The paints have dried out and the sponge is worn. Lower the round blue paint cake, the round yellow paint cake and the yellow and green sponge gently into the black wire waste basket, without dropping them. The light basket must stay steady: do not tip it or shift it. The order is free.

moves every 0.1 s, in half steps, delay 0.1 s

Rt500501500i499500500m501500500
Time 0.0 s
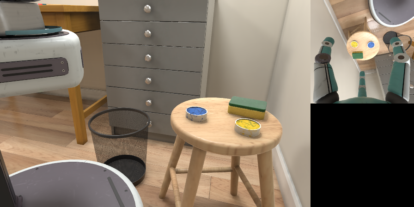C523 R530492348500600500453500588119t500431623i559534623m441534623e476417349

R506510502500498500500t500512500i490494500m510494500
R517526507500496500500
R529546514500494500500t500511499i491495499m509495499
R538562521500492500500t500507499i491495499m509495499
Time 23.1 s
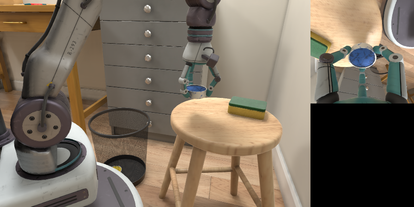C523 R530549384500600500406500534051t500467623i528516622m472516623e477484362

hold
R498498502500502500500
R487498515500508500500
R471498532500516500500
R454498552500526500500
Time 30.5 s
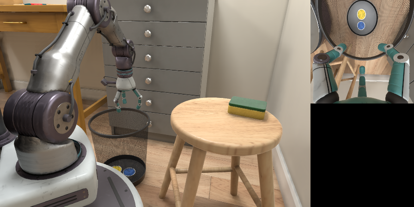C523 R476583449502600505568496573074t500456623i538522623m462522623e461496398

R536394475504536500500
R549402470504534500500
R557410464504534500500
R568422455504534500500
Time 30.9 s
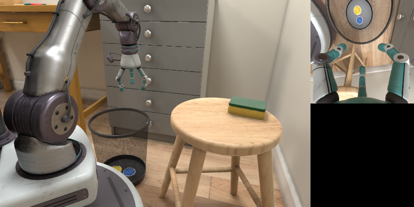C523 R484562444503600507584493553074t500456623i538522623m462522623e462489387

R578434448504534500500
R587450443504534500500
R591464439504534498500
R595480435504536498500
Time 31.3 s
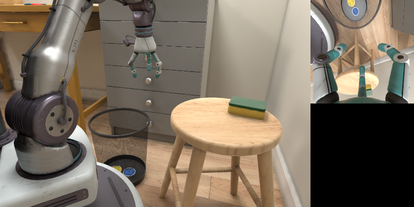C523 R500549433506599509595491531074t500456623i538522623m462522623e467486379

R600490434504536498500
R602498434502534498500
R600502434502534498500
R600506432504534496500
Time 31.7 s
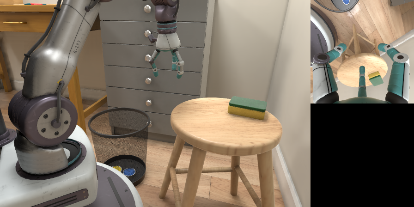C523 R520547421510599509599490506074t500456623i538522623m462522623e475487375

R602506432504534496500
R602506432504534496500
R600506432504534496500
R598504432504534494500
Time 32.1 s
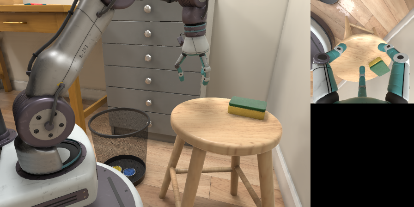C523 R540548407514599508597488480074t500456623i538522623m462522623e485491372

R595504435504532496500
R585504443504530496500
R572504450504526496500
R555502460502518496500
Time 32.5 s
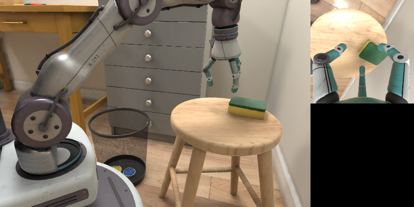C523 R556548397517598507591487461074t500456623i538522623m462522623e494498370

R540502471502512498500
R523502484
R509500493500502498500
hold
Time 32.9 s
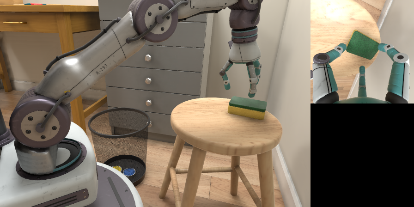C523 R565549391519598507587486452074t500456623i538522623m462522623e501505368

hold
R504520498500500504500t500495500i505503500m495503500
R506542500497500508500t500490500i509505500m491505500
R506556500497500510500
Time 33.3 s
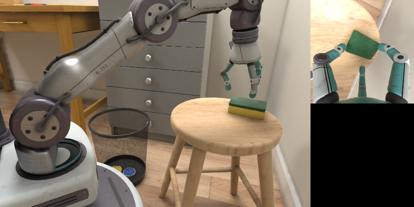C523 R565552391518598506587487452079t500454623i540523623m460523623e503507369

R504554500497500510500t500494500i506503500
R504544500497500510500
R504532500
R502518500500500504500
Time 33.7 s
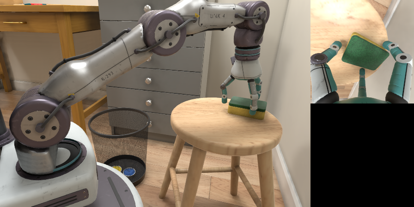C523 R566562391511599504587492452094t500446623i547527623m454527623e507514370

hold
hold
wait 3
R498496498
hold
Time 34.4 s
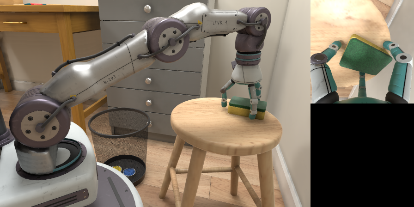C523 R566563391510599503587493452094t500446623i547527623m454527623e507515370

hold
hold
Rt500514500i489494500m511494500
hold
Ri489494500m511494500
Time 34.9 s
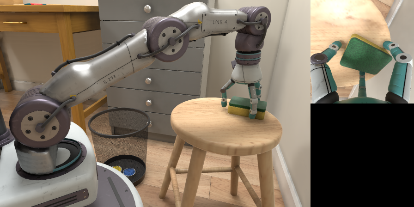C523 R566563391510599503587493452091t500448623i545526623m455526623e507515370

Ri490494500m510494500
Ri496497500m504497500
Rt500504500i496497500m504497500
Ri496498500m504497500
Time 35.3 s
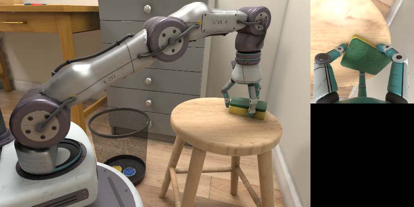C523 R566563391510599503587493452068t500459623i536521623m465520623e507515370

Rt500505500
Rt500505500
Rt500505500i496498500m504497500
R498490500500500498500
R496476500502500494500
R492458499503500492500t500504499i495497499m505497499
